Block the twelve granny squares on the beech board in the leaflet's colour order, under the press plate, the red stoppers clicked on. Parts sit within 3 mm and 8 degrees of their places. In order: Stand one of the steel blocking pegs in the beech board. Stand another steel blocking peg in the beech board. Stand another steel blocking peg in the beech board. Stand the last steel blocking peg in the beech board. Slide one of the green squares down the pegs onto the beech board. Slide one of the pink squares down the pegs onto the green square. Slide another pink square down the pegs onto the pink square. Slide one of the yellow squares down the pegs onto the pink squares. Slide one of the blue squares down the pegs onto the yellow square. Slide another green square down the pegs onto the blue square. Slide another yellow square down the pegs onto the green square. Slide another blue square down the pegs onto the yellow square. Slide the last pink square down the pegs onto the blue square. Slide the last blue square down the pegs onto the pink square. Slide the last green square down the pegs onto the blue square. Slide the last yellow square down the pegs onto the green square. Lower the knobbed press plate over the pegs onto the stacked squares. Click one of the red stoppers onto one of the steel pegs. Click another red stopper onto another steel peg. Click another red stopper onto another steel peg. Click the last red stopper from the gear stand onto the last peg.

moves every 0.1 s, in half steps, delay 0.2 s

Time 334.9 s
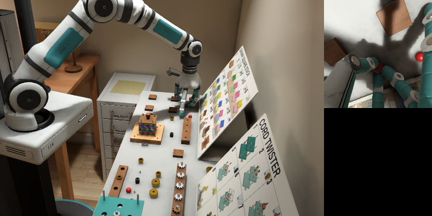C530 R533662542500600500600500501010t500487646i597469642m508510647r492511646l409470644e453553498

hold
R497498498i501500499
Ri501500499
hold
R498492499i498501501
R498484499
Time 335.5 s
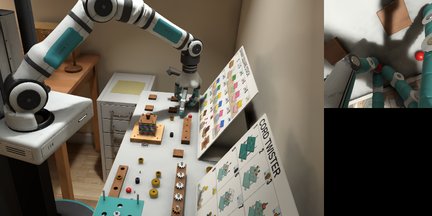C530 R533662542500600500600500501010t500487646i596469642m508510647r492511646l411471645e453552497

R498478499i497501502
R498476499
R498472499
R498466499
R498458499
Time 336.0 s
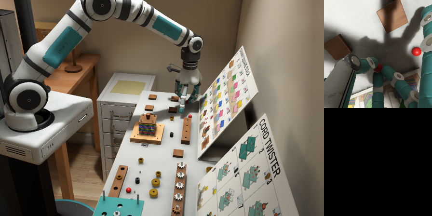C530 R533658542500600500600500501010t500487646i593470644m508510647r492511646l411471645e452551497

R498452499i501499499
R495446490
R486446477
R474460458500496500500i499500500r502495497
R465476443500490500500
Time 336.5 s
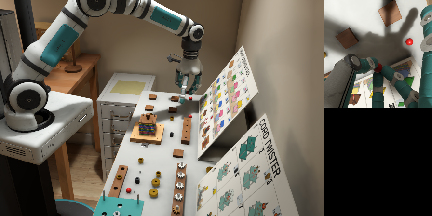C530 R532646541500600500600500501010t500487646i594469643m508510647r492511646l411471645e449548495

R458486431500488500500i498501501m497496497
R456488428500488500500i497501501
R454490427500486500500
R454492427499486502500
R454490427497486501500
